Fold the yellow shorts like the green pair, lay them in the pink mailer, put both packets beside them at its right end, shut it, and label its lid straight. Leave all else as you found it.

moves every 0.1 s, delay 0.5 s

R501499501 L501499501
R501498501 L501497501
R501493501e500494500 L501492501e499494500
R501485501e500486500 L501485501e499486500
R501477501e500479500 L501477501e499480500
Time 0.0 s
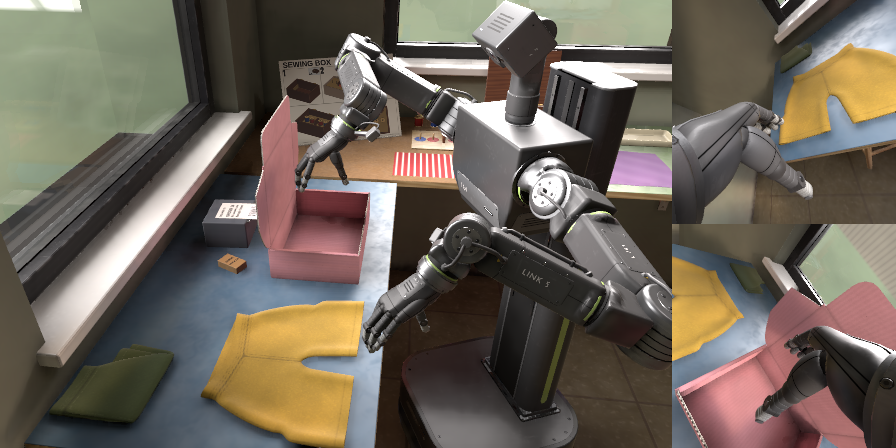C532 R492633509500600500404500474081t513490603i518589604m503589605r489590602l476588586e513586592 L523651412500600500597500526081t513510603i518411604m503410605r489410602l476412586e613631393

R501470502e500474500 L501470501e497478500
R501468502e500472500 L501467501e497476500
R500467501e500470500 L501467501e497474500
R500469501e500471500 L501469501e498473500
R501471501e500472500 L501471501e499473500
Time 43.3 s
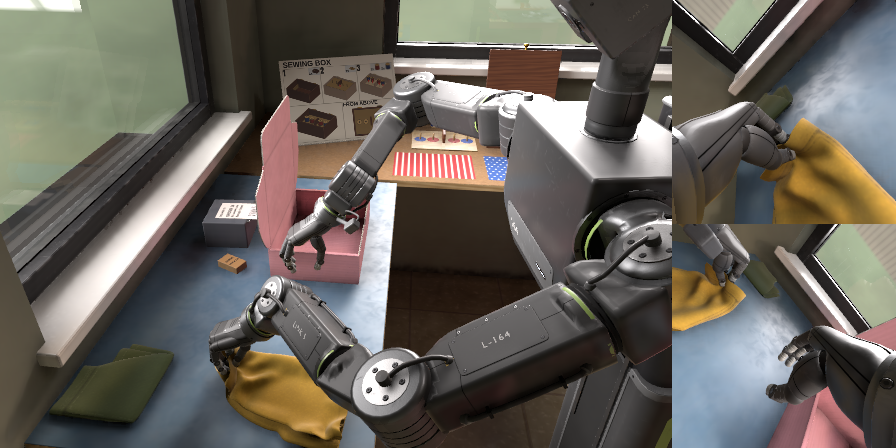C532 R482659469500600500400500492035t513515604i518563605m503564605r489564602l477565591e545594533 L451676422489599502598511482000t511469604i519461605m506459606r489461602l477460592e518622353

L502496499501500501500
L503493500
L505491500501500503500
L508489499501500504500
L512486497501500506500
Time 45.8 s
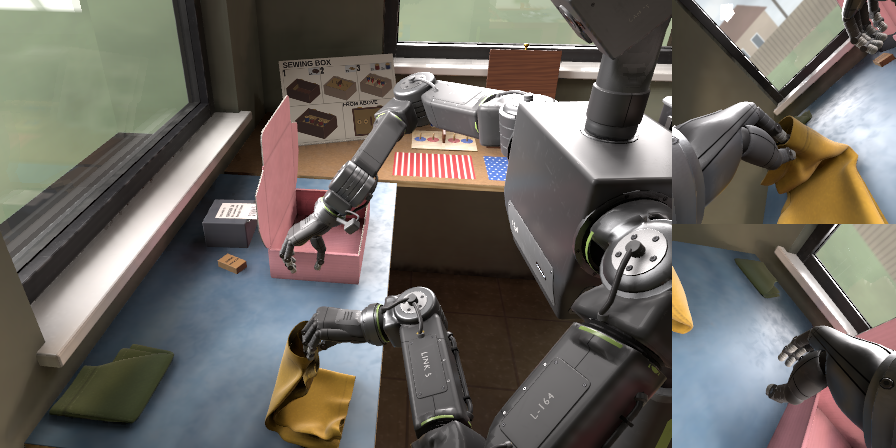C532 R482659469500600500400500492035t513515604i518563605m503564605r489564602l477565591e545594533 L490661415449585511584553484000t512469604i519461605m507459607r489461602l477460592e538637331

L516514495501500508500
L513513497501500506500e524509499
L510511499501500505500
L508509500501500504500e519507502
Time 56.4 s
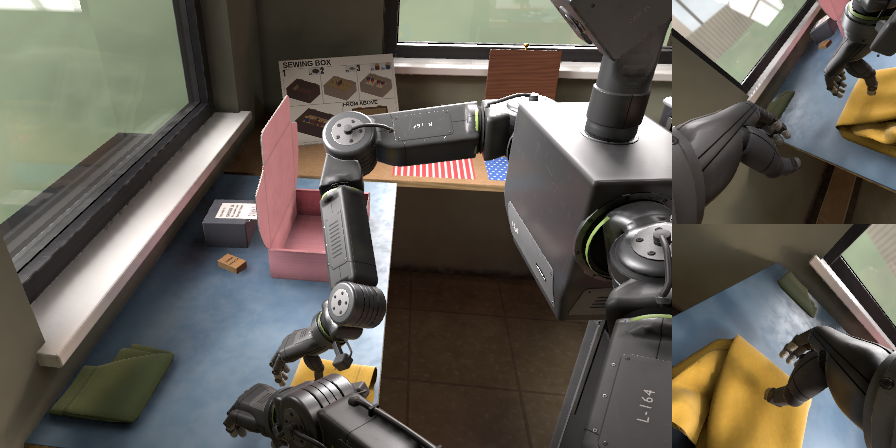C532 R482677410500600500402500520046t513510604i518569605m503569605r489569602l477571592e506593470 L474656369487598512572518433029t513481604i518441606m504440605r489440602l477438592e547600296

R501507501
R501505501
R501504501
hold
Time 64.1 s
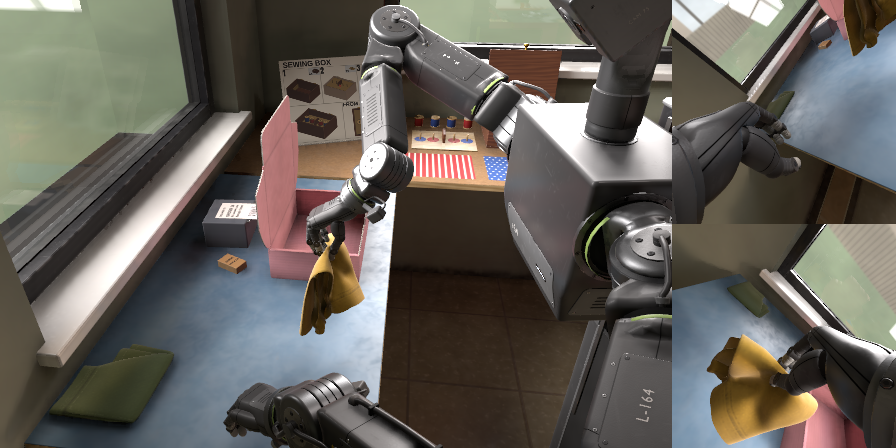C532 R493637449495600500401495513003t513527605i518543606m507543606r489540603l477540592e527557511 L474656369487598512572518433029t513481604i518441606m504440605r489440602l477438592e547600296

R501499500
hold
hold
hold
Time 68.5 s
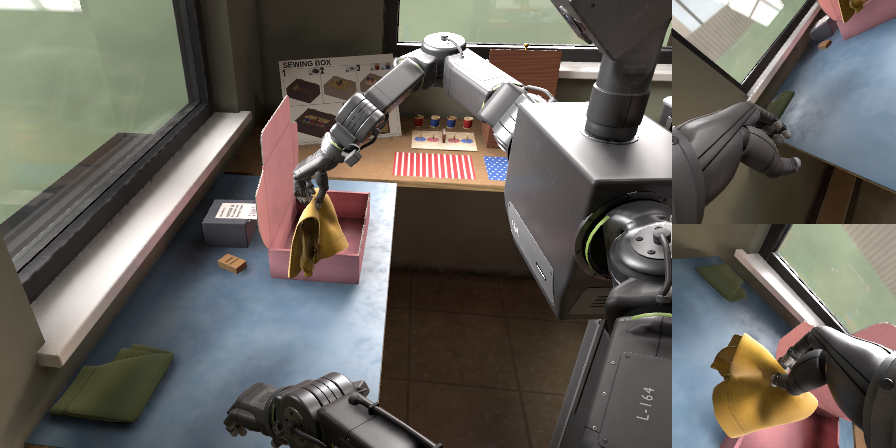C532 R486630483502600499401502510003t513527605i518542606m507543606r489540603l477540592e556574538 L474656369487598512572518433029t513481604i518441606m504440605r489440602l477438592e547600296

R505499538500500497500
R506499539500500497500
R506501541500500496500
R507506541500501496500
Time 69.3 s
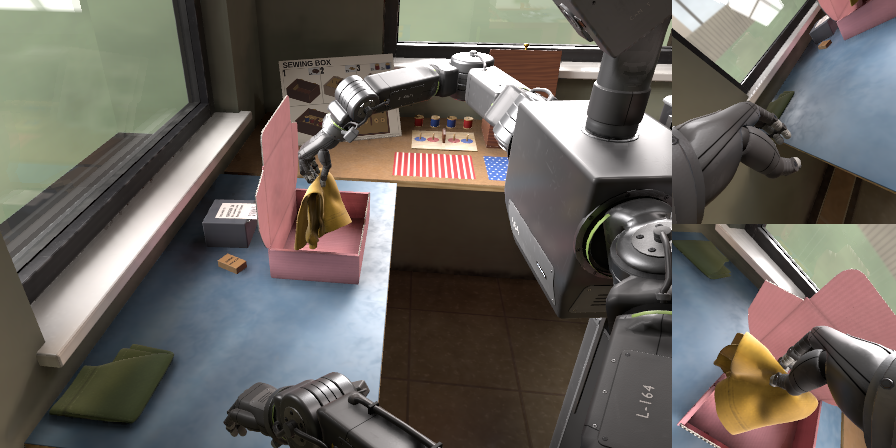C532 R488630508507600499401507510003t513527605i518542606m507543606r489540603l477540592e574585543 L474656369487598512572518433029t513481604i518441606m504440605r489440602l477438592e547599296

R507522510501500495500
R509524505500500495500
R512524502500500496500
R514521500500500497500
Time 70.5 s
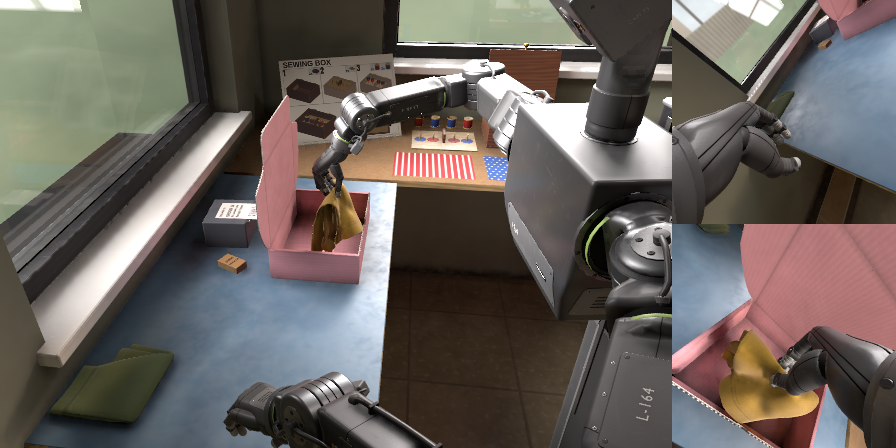C532 R496647523520598498403520510003t513527605i518542606m507543606r489540603l477540592e582590543 L474656369487598512572518433029t513481604i518441606m504440605r489440602l477438592e547600296

R503508500
R502506500
R502504499
R501502499
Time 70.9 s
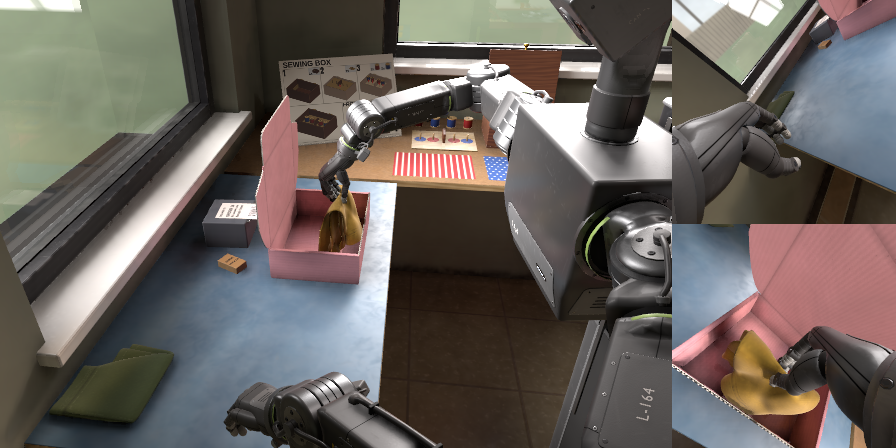C532 R500651523520598498403520510003t513527605i518542606m507543606r489540603l477540592e585591543 L474656369487598512572518433029t513481604i518441606m504440605r489440602l477438592e547600296

hold
hold
hold
hold
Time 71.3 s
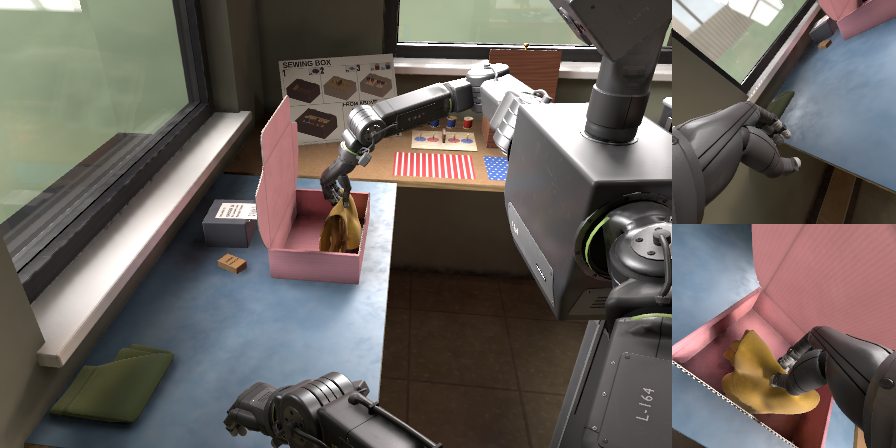C532 R500653523520598498403521510003t513527605i518542606m507543606r489540603l477540592e585592543 L474656369487598512572518433029t513481604i518441606m504440605r489440602l477438592e547600296

hold
R501499498
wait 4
R499499500500500499500
R496500500
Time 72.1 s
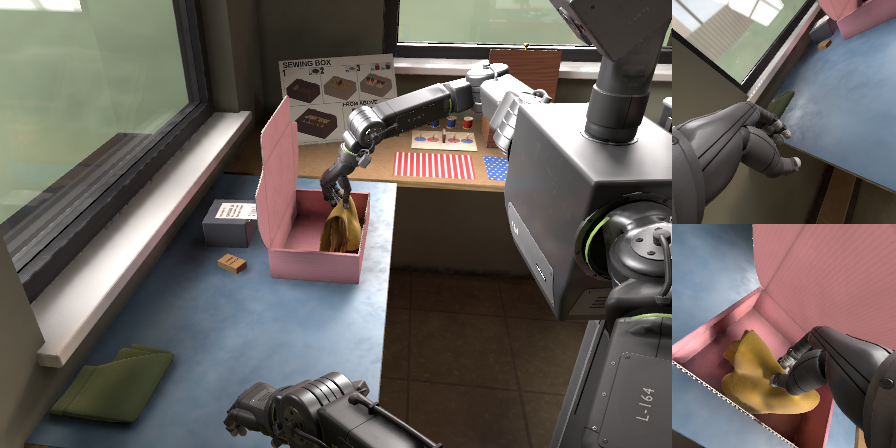C532 R500654523520598498403520510003t513527605i518542606m507543606r489540603l477540592e585591543 L474656369487598512572518433029t513481604i518441606m504440605r489440602l477438592e547600296

R492502501
R488505502500500499500
R484508502
R481510502500500499500
R479512501
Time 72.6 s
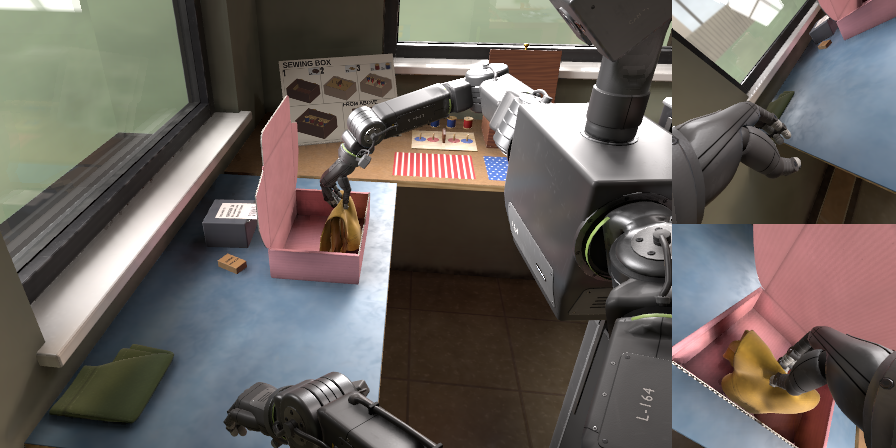C532 R500654522521598498403521510003t513527605i518542606m507543606r489540603l477540592e585591543 L474656369487598512572518433029t513481604i518441606m504440605r489440602l477438592e547600296

R480514501500500501500
R481515502500500503500
R482516502501500505500m497490495
R484517503501500507500
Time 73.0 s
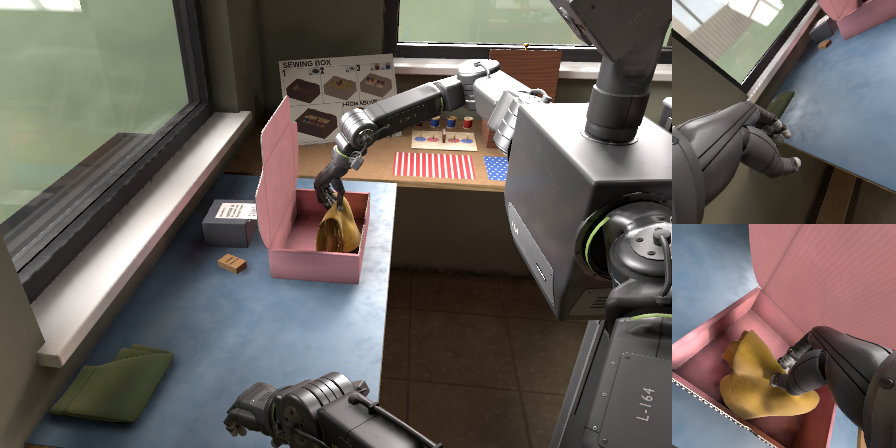C532 R496656523522598498403522510003t513527605i518542606m507543606r489540603l477540592e580590543 L474656369487598512572518433029t513481604i518441606m504440605r489440602l477438592e547600296

R485517503501500508500
R485519502501500509500
R485520502501500510500m499489494
R487522501502500511500
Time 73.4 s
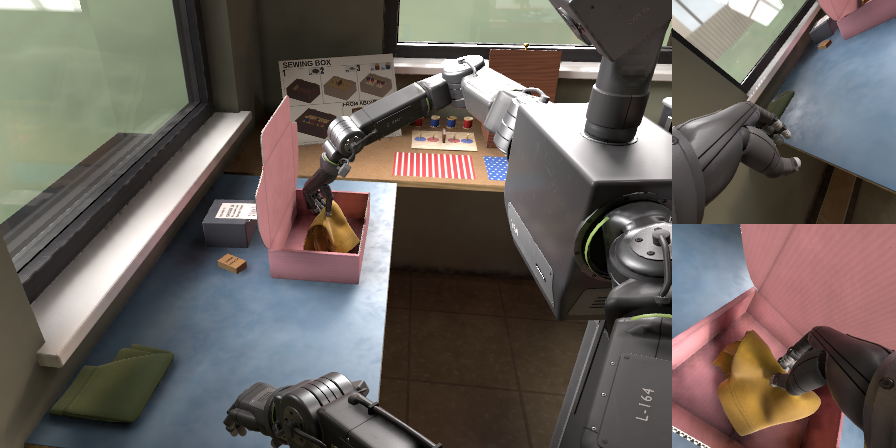C532 R489661524521598498403521510003t513527605i518542606m507543606r489539603l477540592e572587543 L474656369487598512572518433029t513481604i518441606m504440605r489440602l477438592e547600296

R489523502502500512500
R491523501501500513500t504535482i497479489
R494523501501500513500
R496521499501500511500
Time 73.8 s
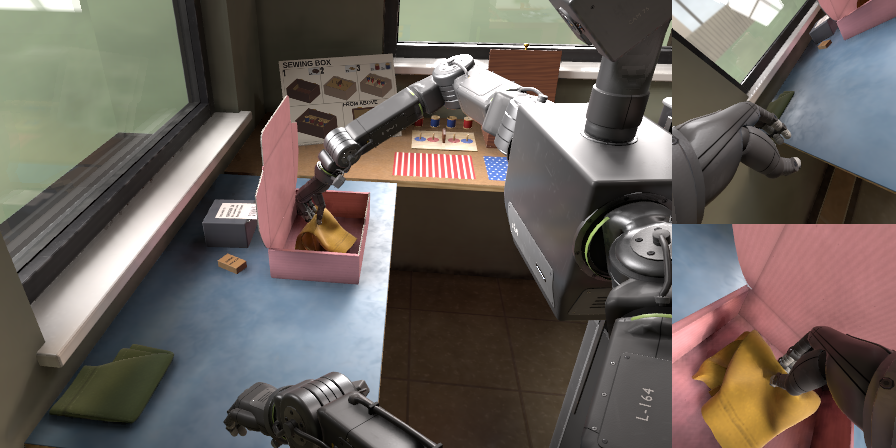C532 R484667525513599499401513510003t513527605i518542606m505543606r489540603l477540592e567587542 L474656369487598512572518433029t513481604i518441606m504440605r489440602l477438592e547600296

R498519498501499510500t504536482
R499514498501499508500
R501511498500499506500
R502506498
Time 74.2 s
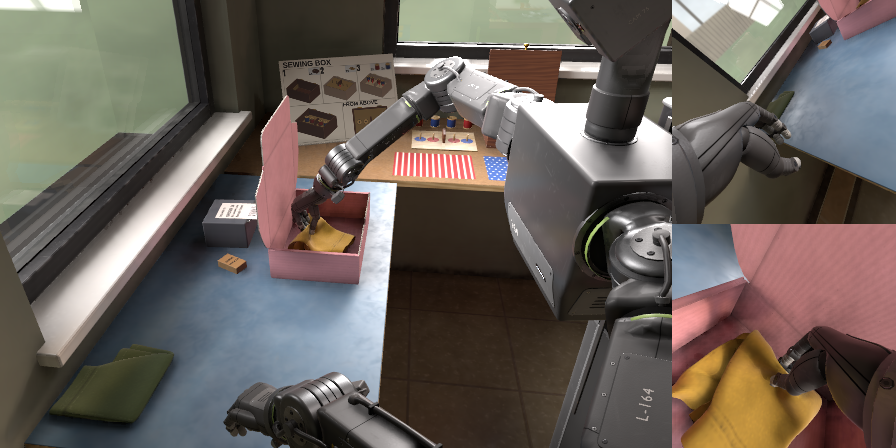C532 R479674526501600500401500511002t513527605i518542606m501542605r489539603l477540592e563589541 L474656369487598512572518433029t513481604i518441606m504440605r489440602l477438592e547600296

hold
hold
hold
hold
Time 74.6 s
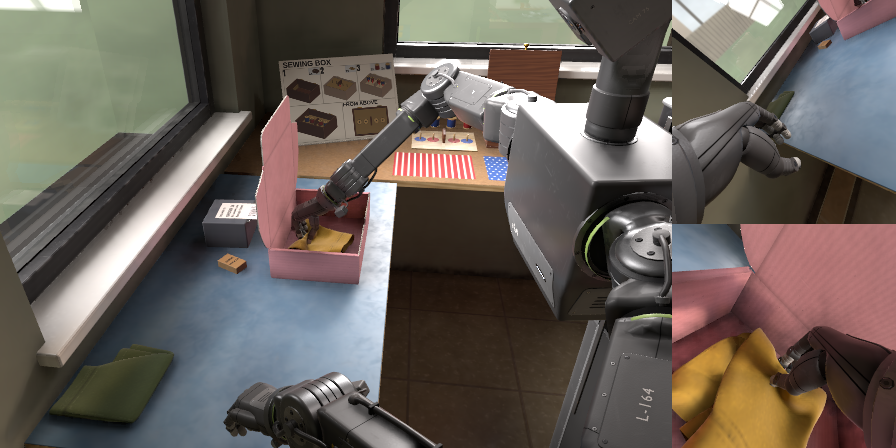C532 R478680525490600502401490510002t513528605i518543606m501542606r489539603l477540592e561592540 L474656369487598512572518433029t513481604i518441606m504440605r489440602l477438592e547600296

R501498500
R502496499500501499500
R502492499
R504488498500500498500
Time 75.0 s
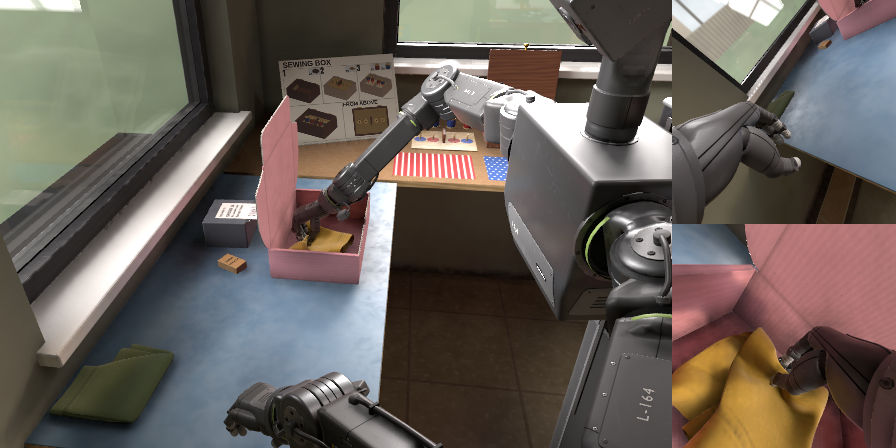C532 R478681525488599501401488510002t513528605i518543606m501542606r489539603l477540592e562593540 L474656369487598512572518433029t513481604i518441606m504440605r489440602l477438592e547600296

R506484497500500497500
R508481497500500497500
R509476497500500496500
R509471498499500496500
R510467498499500496500
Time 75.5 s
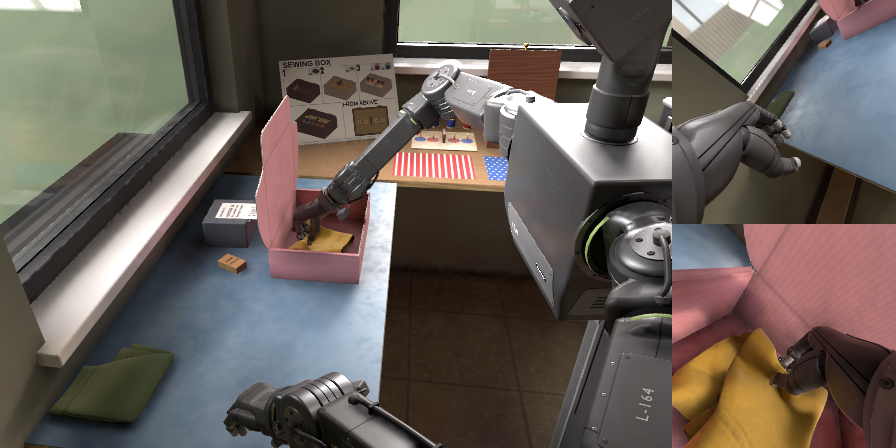C532 R478680525489599501401489510002t513528605i518543606m501542606r489539603l477540592e562592540 L474656369487598512572518433029t513481604i518441606m504440605r489440602l477438592e547600296

R512464498499500495500
R513462498499500495500
R512461497499499495500
R512459496499499495500
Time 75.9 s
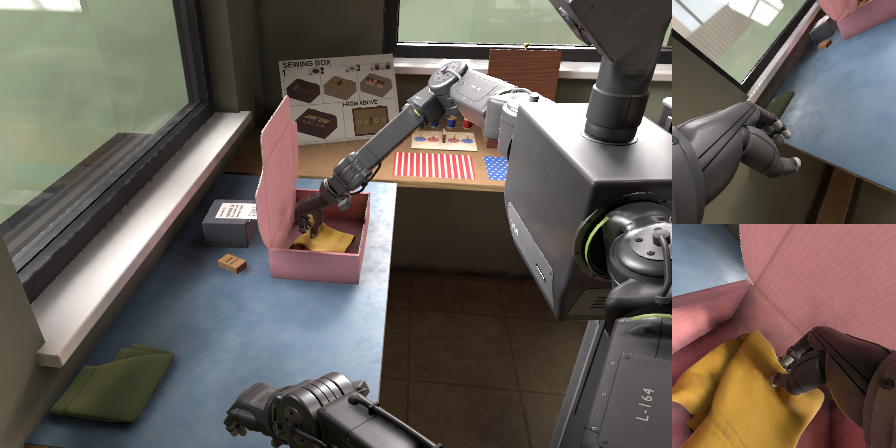C532 R480674524493600501401492510002t513528605i518543606m501542606r489539603l477540592e566590541 L474656369487598512572518433029t513481604i518441606m504440605r489440602l477438592e547600296

R512459496500498495500
R513459497500498496500
R514460499500498496500
R515462499499498496500
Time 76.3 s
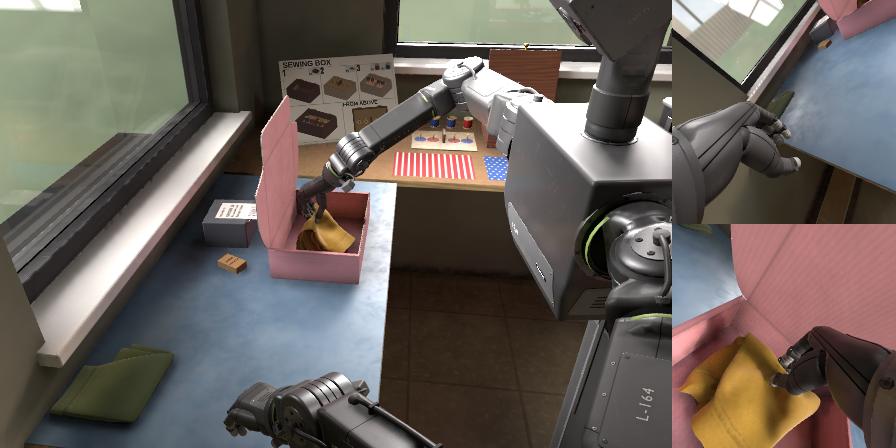C532 R484663524497600501401497511002t513527605i518543606m501542606r489539603l477540592e573589543 L474656369487598512572518433029t513481604i518441606m504440605r489440602l477438592e547600296

R516465498499498496500
R519470497500498495500
R522474496500498495500
R526476495500498495500
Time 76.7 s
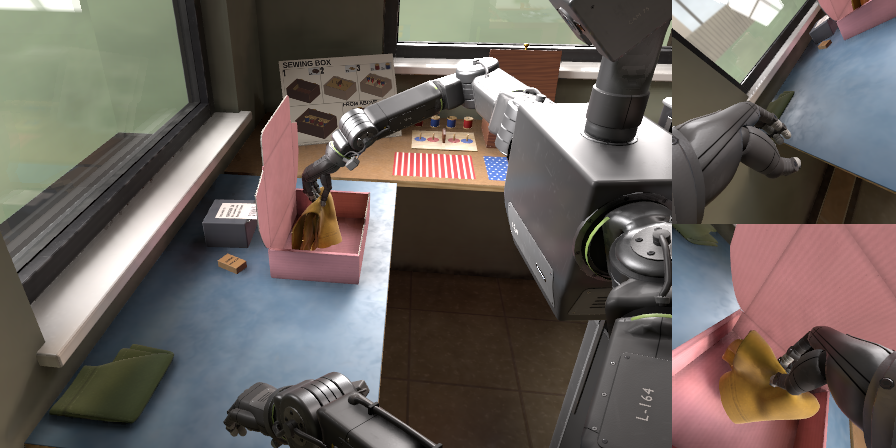C532 R488650523502600500400502509002t513527605i518542606m501542605r489539603l477540592e579589543 L474656369487598512572518433029t513481604i518441606m504440605r489440602l477438592e547600296

R530477494500498495500
R534479494500498495500
R537483494500498495500
R540490494
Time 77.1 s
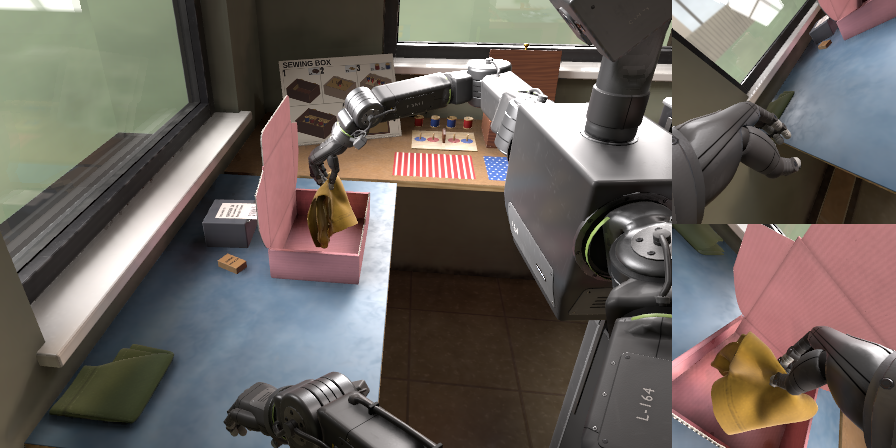C532 R493640523507600500400507507002t513527605i518542606m501542605r489539603l477540592e585589544 L474656369487598512572518433029t513481604i518441606m504440605r489440602l477438592e547600296

R542496495
R545501494e541499489
R545503494
R542505494
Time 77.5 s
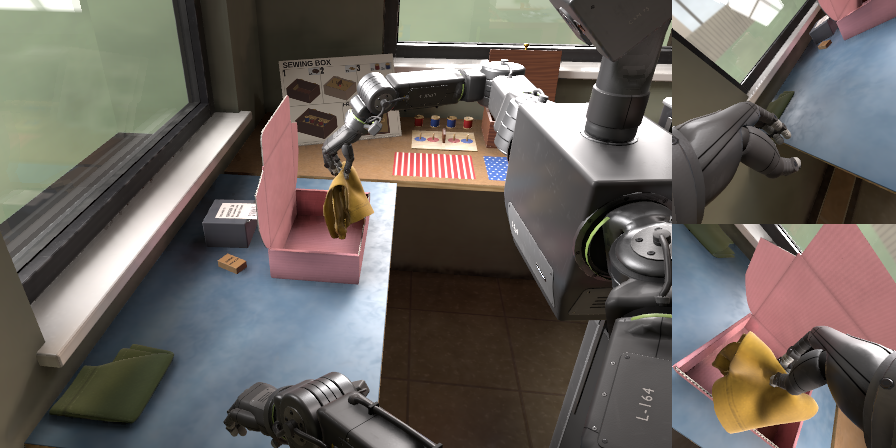C532 R502633521511599500401511505002t513527605i518542606m501542605r489539603l477540592e591590543 L474656369487598512572518433029t513481604i518441606m504440605r489440602l477438592e547600296

R536508494
R526512495
R517517496
R510521498
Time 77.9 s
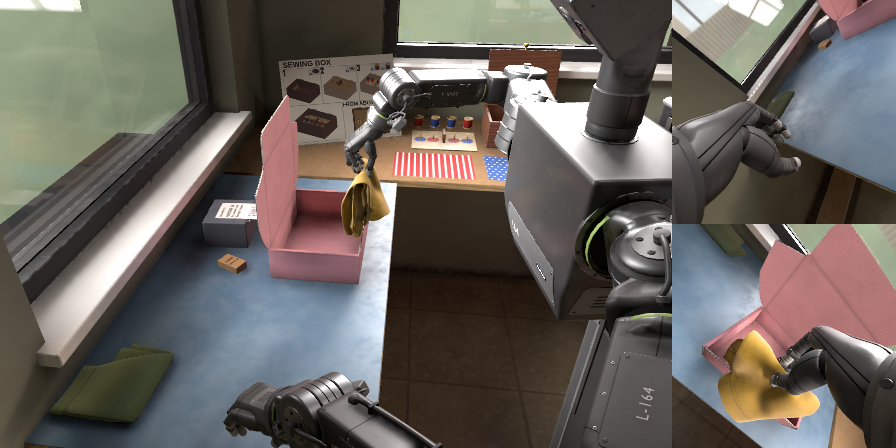C532 R515632519513599500401513504002t513527605i518542606m501542605r489539603l477540592e602591541 L474656369487598512572518433029t513481604i518441606m504440605r489440602l477438592e547600296

R506522499
R504521500e503503499
R504520500
R502516500
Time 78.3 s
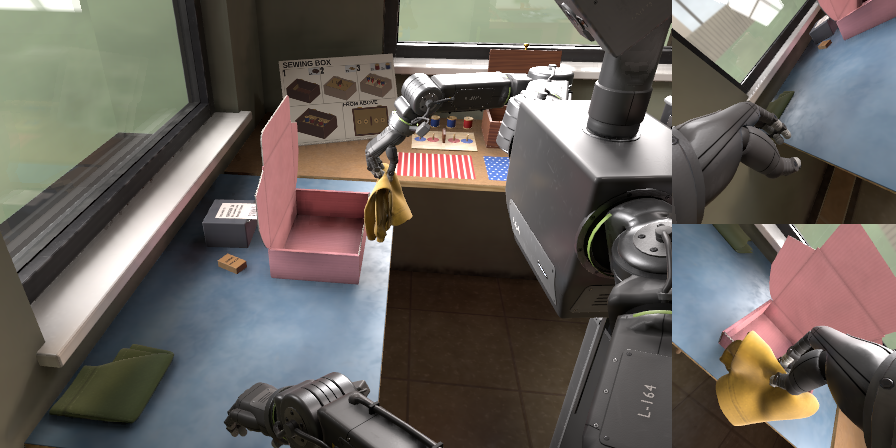C532 R526635518514599500401513504002t513527605i518542606m501542605r489539603l477540592e615591536 L474656369487598512572518433029t513481604i518441606m504440605r489440602l477438592e547599296

R501512500
R501507499
hold
hold
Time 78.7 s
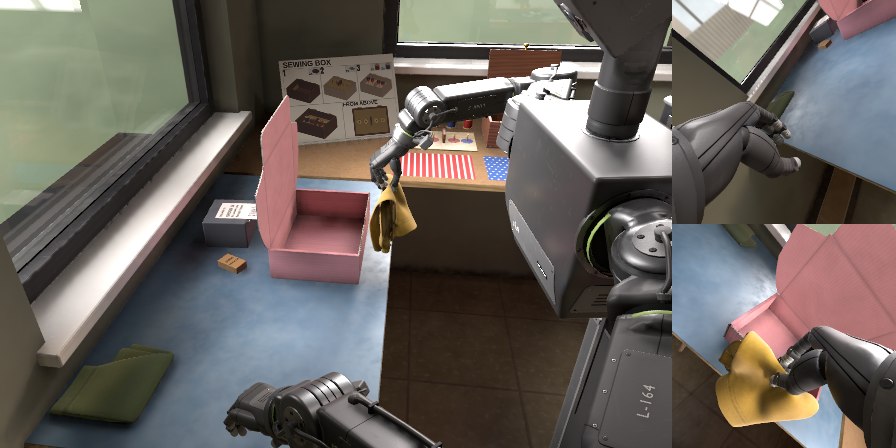C532 R527642518514599500401514504002t513527605i518542606m501542605r489539603l477540592e617591535 L474656369487598512572518433029t513481604i518441606m504440605r489440602l477438592e547599296

hold
hold
hold
hold
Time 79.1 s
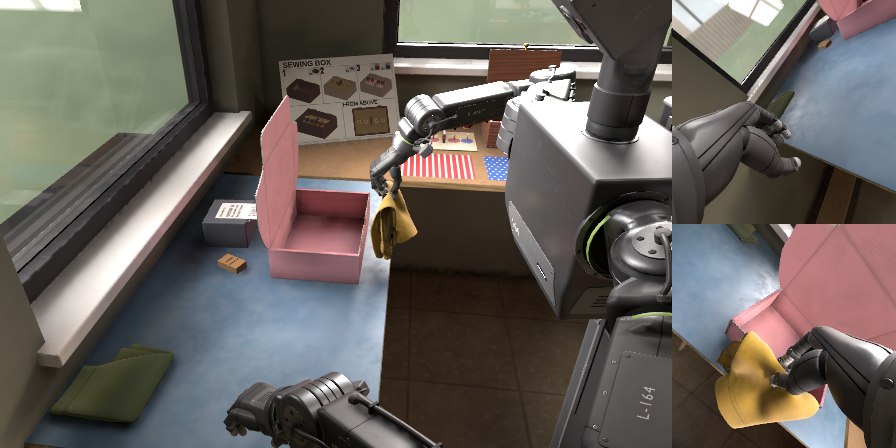C532 R528646518514599500401514504002t513527605i518542606m501542605r489539603l477540592e617591535 L474656369487598512572518433029t513481604i518441606m504440605r489440602l477438592e547600296

hold
hold
hold
hold
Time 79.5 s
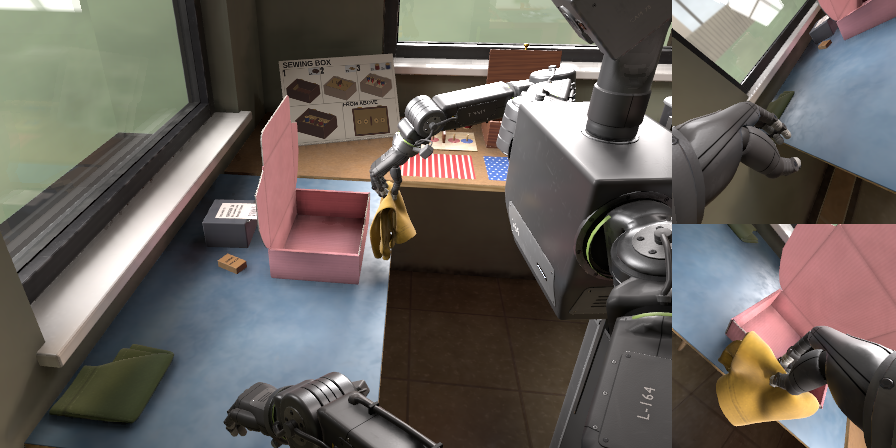C532 R528646517514599500401514504002t513527605i518542606m501542605r489539603l477540592e617591535 L474656369487598512572518433029t513481604i518441606m504440605r489440602l477438592e547600296

hold
hold
hold
hold
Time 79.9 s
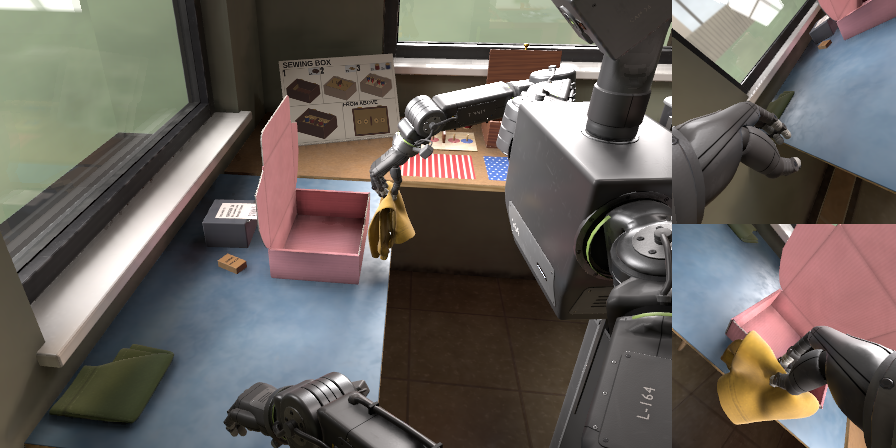C532 R528646517514599500401514504002t513527605i518542606m501542605r489539603l477540592e617591535 L474656369487598512572518433029t513481604i518441606m504440605r489440602l477438592e547600296

hold
hold
hold
hold
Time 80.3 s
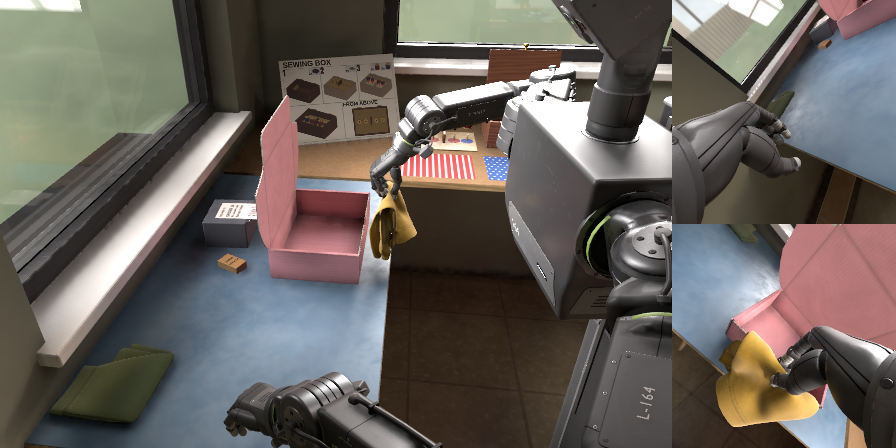C532 R528646518514599500401514504002t513527605i518542606m501542605r489539603l477540592e617591535 L474656369487598512572518433029t513481604i518441606m504440605r489440602l477438592e547600296

hold
hold
hold
hold
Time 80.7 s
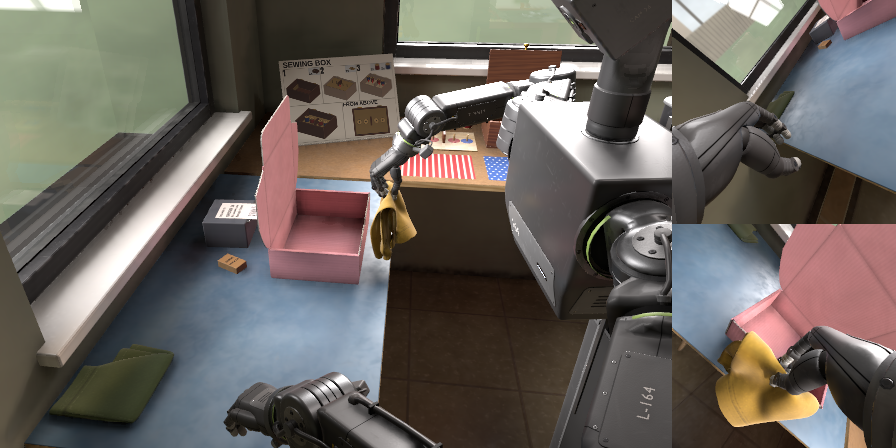C532 R528646517514599500401514504002t513527605i518542606m501542605r489539603l477540592e617591535 L474656369487598512572518433029t513481604i518441606m504440605r489440602l477438592e547600296

hold
hold
hold
hold
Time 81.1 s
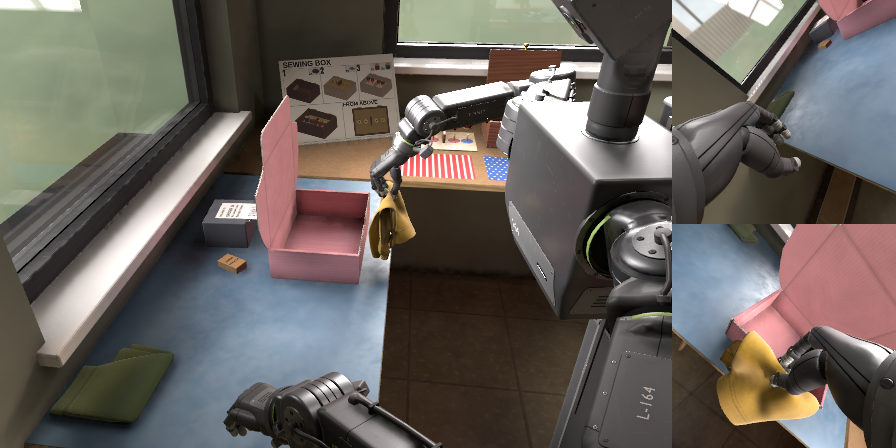C532 R528646518514599500401514504002t513527605i518542606m501542605r489539603l477540592e617591535 L474656369487598512572518433029t513481604i518441606m504440605r489440602l477438592e547600296

hold
hold
hold
hold
